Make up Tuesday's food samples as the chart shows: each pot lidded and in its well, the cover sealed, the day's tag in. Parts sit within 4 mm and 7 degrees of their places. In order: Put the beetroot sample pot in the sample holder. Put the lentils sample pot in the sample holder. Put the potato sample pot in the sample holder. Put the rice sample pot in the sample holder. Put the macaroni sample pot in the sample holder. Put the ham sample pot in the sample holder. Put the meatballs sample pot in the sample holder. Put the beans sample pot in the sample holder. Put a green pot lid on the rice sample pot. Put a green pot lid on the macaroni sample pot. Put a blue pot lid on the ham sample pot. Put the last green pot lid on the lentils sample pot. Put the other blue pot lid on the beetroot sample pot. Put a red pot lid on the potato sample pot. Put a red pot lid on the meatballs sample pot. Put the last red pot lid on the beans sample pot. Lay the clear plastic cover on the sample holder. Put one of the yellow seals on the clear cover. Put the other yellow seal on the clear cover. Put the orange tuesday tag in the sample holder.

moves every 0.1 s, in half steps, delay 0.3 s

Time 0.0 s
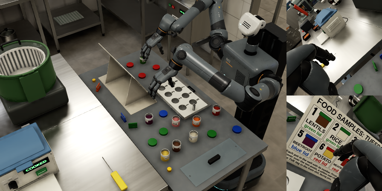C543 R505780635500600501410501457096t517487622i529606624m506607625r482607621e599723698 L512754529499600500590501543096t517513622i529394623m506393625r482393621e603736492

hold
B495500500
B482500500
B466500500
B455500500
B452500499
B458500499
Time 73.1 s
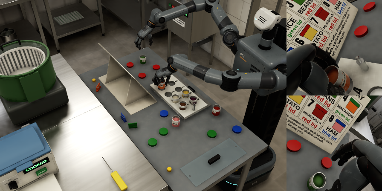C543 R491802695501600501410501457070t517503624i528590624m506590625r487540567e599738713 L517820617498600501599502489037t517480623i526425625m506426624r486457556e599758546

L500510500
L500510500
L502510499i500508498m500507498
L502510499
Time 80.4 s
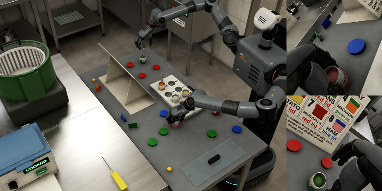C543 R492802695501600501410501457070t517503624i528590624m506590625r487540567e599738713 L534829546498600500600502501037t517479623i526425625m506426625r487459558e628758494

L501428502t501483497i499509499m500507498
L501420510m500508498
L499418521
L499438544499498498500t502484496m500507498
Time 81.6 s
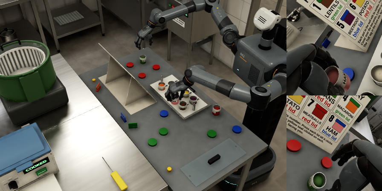C543 R491802695501600501410501457070t517503624i528590624m506590625r487540567e599738713 L533805569499600500600501504038t517480623i526426624m506426624r486457556e619747504

L500502589500498500500
L500500589500498500500t502481496
L502500588500496500500
L502498588
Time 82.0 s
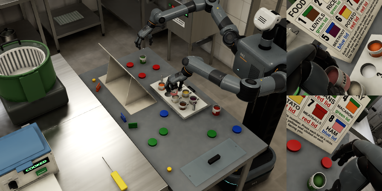C543 R492802695501600501410501457070t517503624i528590624m506590625r487540567e599738713 L533805588499600500600501506037t517480623i526426624m506426624r486457556e610745516

L502500588501498502500
L500502587501498502500
L500508589501496502500
L501522574
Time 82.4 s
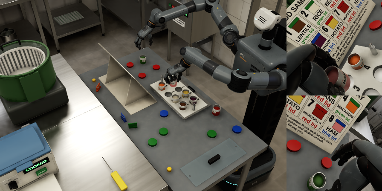C543 R491802695501600501410501457070t517503624i528590624m506590625r487540567e599738713 L533805607499600500600501508037t517479623i526425624m506426624r486457556e603745532

L500542549
L499548521
L501542504
L501530498
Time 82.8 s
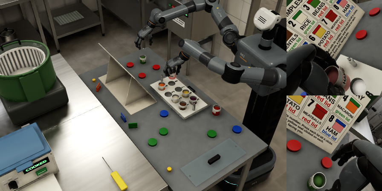C543 R491802695501600501410501457070t517503624i528590624m506590625r487540567e599738713 L533808626498600500599502510037t517479623i526425624m506426624r486457556e600746549

L502522499
L502514499
L502508499
L499504498
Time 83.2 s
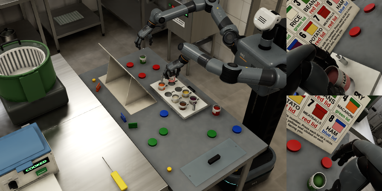C543 R491802695501600501410501457070t517503624i528590624m506590625r487540567e599738713 L533817628498600500599502510037t517479623i526425624m506426624r486457556e599750552

hold
hold
hold
L502500499
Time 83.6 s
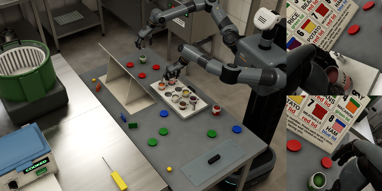C543 R491802695501600501410501457070t517503624i528590624m506590625r487540567e599738713 L533819628498600500599502510037t517479623i526425624m506426624r486457556e599751552

L502504499
L503506497
L501508498
L500510500
L500512500
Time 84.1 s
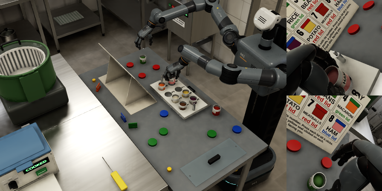C543 R491802695501600501410501457070t517503624i528590624m506590625r487540567e599738713 L533820628498600500599502510037t517479623i526425624m506426624r486457556e599751552

L500512500
L500510500
L500510500
L500510500
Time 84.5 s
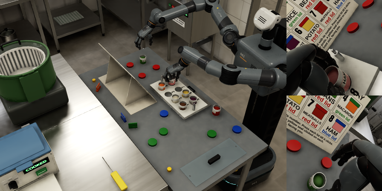C543 R491802695501600501410501457070t517503624i528590624m506590625r487540567e599738713 L534822628498600500599502510037t517479623i526425624m506426624r486457556e599752552

L502510499
L502508499
L500506500
L500506500
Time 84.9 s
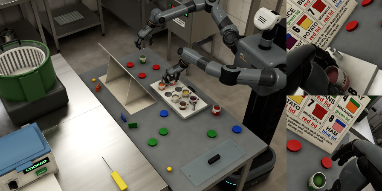C543 R491802695501600501410501457070t517503624i528590624m506590625r487540567e599738713 L533825628498600500599502510037t517479623i526425624m506426624r486457556e599754552

hold
L501502498
L501502498
hold
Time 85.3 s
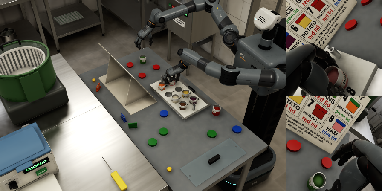C543 R491802695501600501410501457070t517503624i528590624m506590625r487540567e599738713 L534826628498600500599502510037t517479623i526425624m506426624r486457556e599754553

hold
Lt502485497i499508499m500507498
Lt501494499i500503500m500503499
Lt500501500i500499500m500499500
Li500499500m500499500
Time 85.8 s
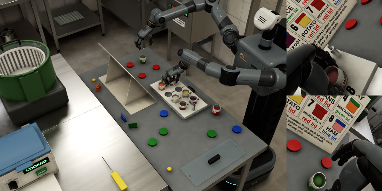C543 R491802695501600501410501457070t517503624i528590624m506590625r487540567e599738713 L534827628498600500599502510037t517479623i526425624m506426624r486457556e599755552

Lt500502500i500498500m500498500
Lt500502500i500498500m500498500
Lt500505500i500496500m500495500
Lt500506500i500495500m500495500r500501505
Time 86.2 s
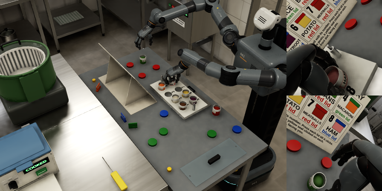C543 R491802695501600501410501457070t517503624i528590624m506590625r487540567e599738713 L534827628498600500599502510041t517481623i526424625m506425624r486457556e599755552

Li500497500
Lr500501505
L500498500r500501505
L500482500r500501505
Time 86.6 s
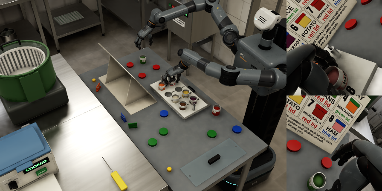C543 R491802695501600501410501457070t517503624i528590624m506590625r487540567e599738713 L534827628498600500599502510050t517486623i527419625m506419624r487458558e599755552

L501460502r500501504
L502436499
L503422497r500501501
L518428481500496500500
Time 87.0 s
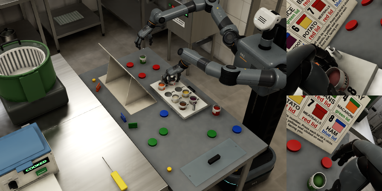C543 R491802695501600501410501457070t517503624i528590624m506590625r487540567e599738713 L534824628498600500599502510053t517488623i527419625m506418624r487459565e599754552

L540446463499494498500t500501500i500498500m500499500
L554466445499492498500t500504500i500495500m500495500
L562488435500490500500
L564500430500488500500m500497500
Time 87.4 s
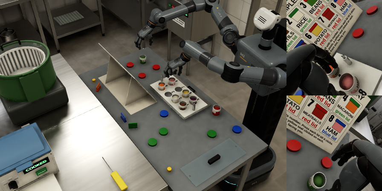C543 R491802695501600500410501457070t517503624i528590624m506590625r487540567e599738713 L536810625498600500599502512053t517488623i527419625m506418624r487460566e600746549

L566502429499488498500t500502500
L567502431499488498500
L567504431499488498500
L566504429499488498500e531494436
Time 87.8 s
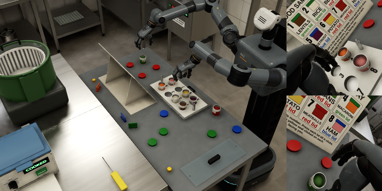C543 R492802695501600500410501457070t517503624i528590624m506590625r487540567e599738713 L549807612497600501598503519061t517492623i527414625m506414624r487460566e604740535

L568504429499488498500
L569504431499488498500
L569502431499490496500
L569502433499490496500
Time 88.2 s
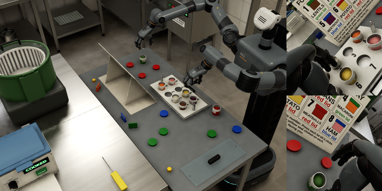C543 R491802695501600500410501457070t517503624i528590624m506590625r487540567e599737713 L563807597497600501596503528062t517492623i527414625m506414624r487460566e611737521

L572504434499488498500
L573506432498488499500
L569506431498488499500
L560522437499490498500
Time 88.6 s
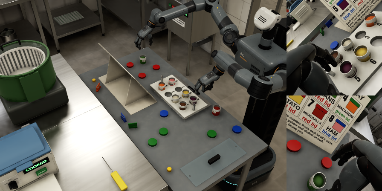C543 R491802695501600500410501457070t517503624i528590624m506590625r487540567e599737713 L578807582498600501594502535062t517492623i527414625m506414624r487460566e621735507

L549544450499492498500
L531562469499494498500
L512568489
L502562499
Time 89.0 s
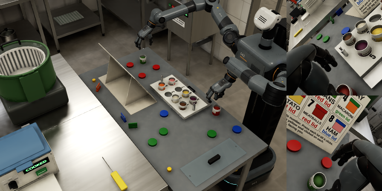C543 R492802695501600500410501457070t517503624i528590624m506590625r487540567e599737713 L592811568498600500591502542062t517492623i527414625m506414624r487460566e634735496

L498548501
L500534500
L502522499
L502514499
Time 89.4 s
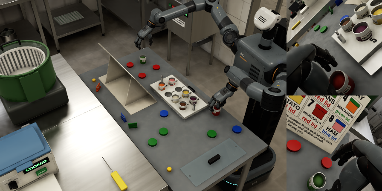C543 R491802695501600501410501457070t517503624i528590624m506590625r487540567e599737713 L594824566499600500590501544062t517492623i527414625m506414624r487460566e632741494

L498510501
hold
L501502502
hold
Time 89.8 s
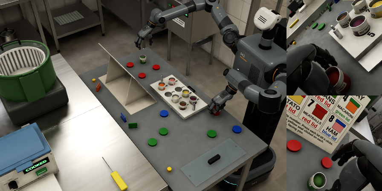C543 R492802695501600501410501457070t517503624i528590624m506590625r487540567e599737713 L594829566498600500590501544062t517492623i527414625m506414624r487460566e630745495

L502500499
Lt500498500i500502500m500502500
L501500498t500492500i499508500m500507500
Lt500487500i499512500m500512500
Lt500488500i499512500m500512500
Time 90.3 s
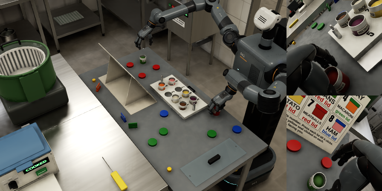C543 R492802695501600501410501457070t517503624i528590624m506590625r487540567e599737713 L594829566498600500590501544062t517492623i527414625m506414624r487460566e629745495

L502500499t500496500i500502500m500502500
Lt501487498i500506499m500505499r500500498
Lt502475494i499511498m500510497r500500497
Lt502471492i499515497m500513496
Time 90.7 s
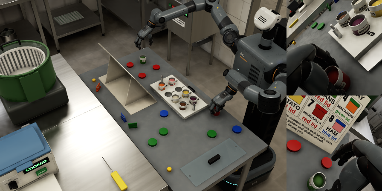C543 R492802695501600501410501457070t517503624i528590624m506590625r487540567e599737713 L594829566498600500590501544041t517482624i526425625m506425625r487460566e629745495

Lt502472492i499517496m500515495r500500497
Lt503475493i499516497m500514496r500500497
Lt503477494i499515497m500513496
Lt503479495i499513498m500511497r500500497
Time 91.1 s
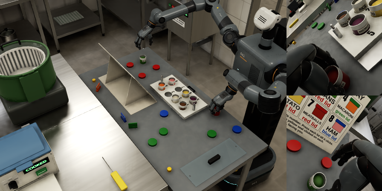C543 R492802695501600501410501457070t517503624i528590624m506590625r487540567e599737713 L595829566499600500590501544037t517479623i526425625m506425624r487460564e629745495

Lt503481496i499511498m500510498
Lt502483497i499510499m500509498r500499497
Lt502485497i499509498m500508498
L500498500t502487497i499508498m500507498r500499498
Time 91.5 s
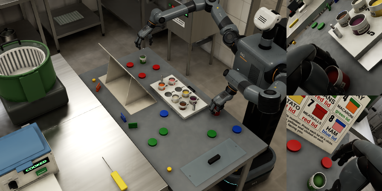C543 R492802695501600501410501457070t517503624i528590624m506590625r487540567e599737713 L595829566499600500590501544037t516479623i526426625m506426624r487460561e629745495

L500484500t502488498i499507499m500506499r500499499
L500462500r500499499
L502442499t501485497i499508499m500507498r500499499
L502428499r500499499
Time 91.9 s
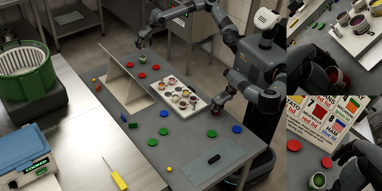C543 R491802695501600501410501457070t517503624i528590624m506590625r487540567e599737713 L594829566499600500590501544037t517480624i526426625m506426625r487459558e630745495

L493422506
L484422517500502500500t501486497m500506498e517458508
L465444532500508500500e489470521
L448470548500512500500
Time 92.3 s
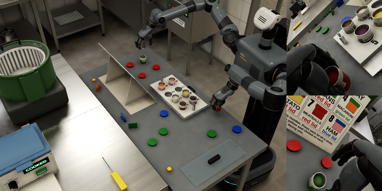C543 R492802695501600501410501457070t517503624i528590624m506590625r487540567e599737713 L595818566498600500590502544038t517480623i526426625m506426625r486458556e635739494

L438490557500514500500
L437498560500514500500
L437500560501514502500
L437500560501514502500
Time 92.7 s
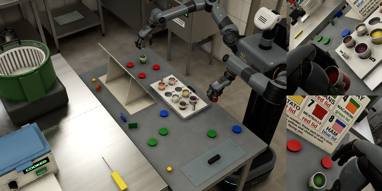C543 R492801695500600501410501457070t517503624i528590624m506590625r487540567e599737713 L588806572498600500592502539038t517480623i526426625m506426624r486457556e632733498

L436500558501514502500t502485497m500507498
L437500560501514502500
L437500560502514501500
L435502560502514501500
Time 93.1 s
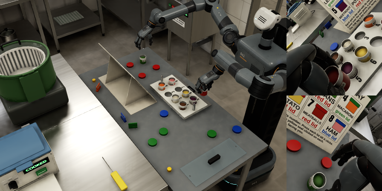C543 R492802695500600501410501457070t517503624i528590624m506590625r487540567e599737713 L574805585498600500596502530038t517480623i526426625m506426624r486457556e620734508

L434500558501514502500
L436500556501514502500
L438504555501516502500
L440512555501516502500
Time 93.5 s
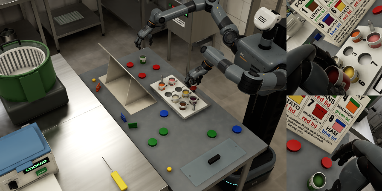C543 R491802695500600501410501457070t517503624i528590624m506590625r487540567e599737713 L560806598498600500598501520037t517480623i526426625m506426624r486457556e611737519

L455530541502510501500
L475548523502504501500
L489550507
L496540499
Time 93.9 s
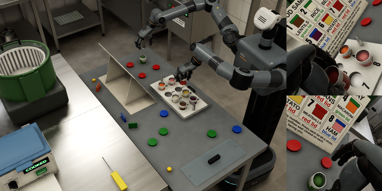C543 R492802695500600501410501457070t517503624i528590624m506590625r487540567e599737713 L547807611498600500600502508037t517480623i526426625m506426624r486457556e605741530

L499528498
L501520498
L501514498
L500508500
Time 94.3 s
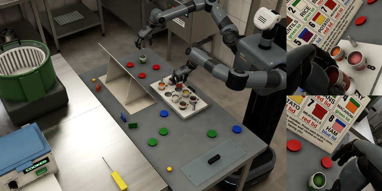C543 R491802695501600501410501457070t517503624i528590624m506590625r487540567e599737713 L543816614498600501600502507037t517480623i526426625m506426624r486457556e602746534

L498504501
hold
hold
hold
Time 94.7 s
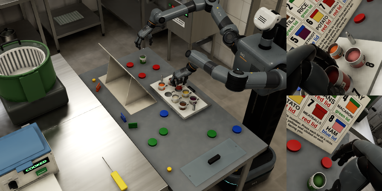C543 R491802695501600501410501457070t517503624i528590624m506590625r487540567e599737713 L543819613498600501600502507037t517480623i526426625m506426624r486457556e602747534

hold
L500502500
L500508500
L500510500
L500510500
L502512499
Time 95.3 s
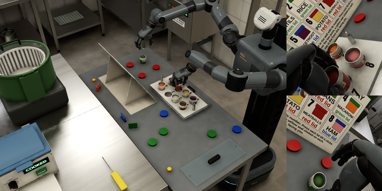C543 R492802695501600501410501457070t517503624i528590624m506590625r487540567e599737713 L543820613498600501600502507037t517480623i526426625m506426624r486457556e602748534

L502512499
L500512500
L499510498t500485497
L499510498
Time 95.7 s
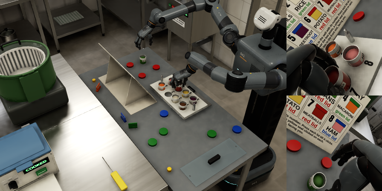C543 R491802695501600501410501457070t517503624i528590624m506590625r487540567e599737713 L543823613498600501600502507037t517480623i526426625m506426624r486457556e602749534

L499508498
L500506500
L502504499
L502504499
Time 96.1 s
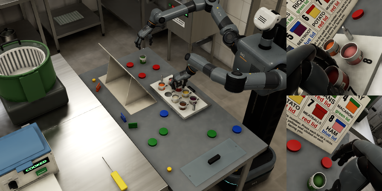C543 R491802695501600501410501457070t517503624i528590624m506590625r487540567e599737713 L543825613498600501600502507037t516480623i526426625m506426624r486457556e601750535

L502504499
Lt502486497
hold
hold
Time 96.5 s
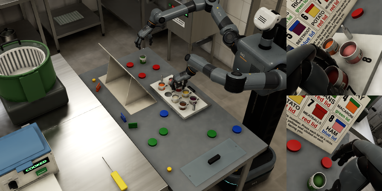C543 R491802695501600501410501457070t517503624i528590624m506590625r487540567e599737713 L543826613498600501600502507037t516480623i526426625m506426624r486457556e601751535

Lt501490499i500506499m500505499
L500500500t500497500i500502500m500501500
Lt500501500i500499500m500499500
Lt500501500i500498500m500498500
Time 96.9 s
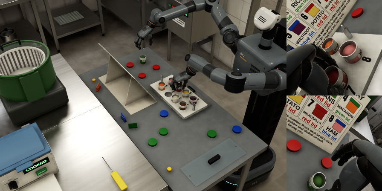C543 R491802695501600501410501457070t517503624i528590624m506590625r487540567e599737713 L543827613498600501600502507037t516480623i526426625m506426624r486457556e601751535

Lt500501500i500498500m500498500
Lt500502500i500497500m500498500
Lt500506500i501494500m500494500r500501502
Lr500501505
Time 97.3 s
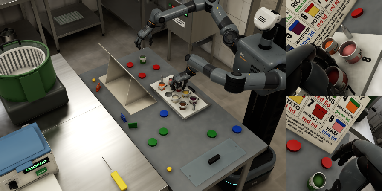C543 R491802695501600501410501457070t517503624i528590624m506590625r487540567e599737713 L543827613498600501600502507041t516482624i526424625m506424625r486457556e601751535

Lr500501505
Lr500501505
L500494500t501501500r500501505
L500476500r500501505
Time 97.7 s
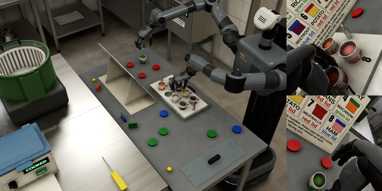C543 R492802695501600501410501457070t517503624i528590624m506590625r487540567e599737713 L543827613498600501600502507052t516487624i527419625m506419625r487458559e601751535

L502456499
L501436498
L504428491
L515436469
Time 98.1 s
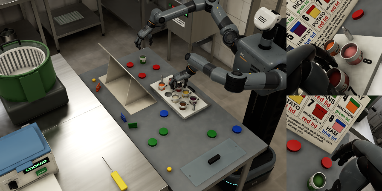C543 R491802695501600501410501457070t517503624i528590624m506590625r487540567e599737713 L543823613498600501600502507054t517488624i527418625m506418625r487460565e601750535

L526454448500498500500t500503500i500497500m500497500
L534476431500496500500t500506500i501494500m500494500
L537494420499496498500
L539502418499496498500
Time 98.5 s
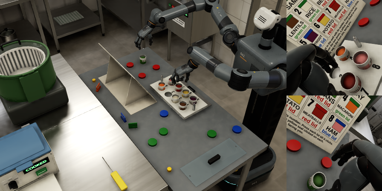C543 R491802695501600500410501457070t517503624i528590624m506590625r487540567e599737713 L545810609497600501600503507054t517488624i527418625m506418625r487460566e604743530

L539502418
L538502416498496499500
L536502414
L536502414499496498500
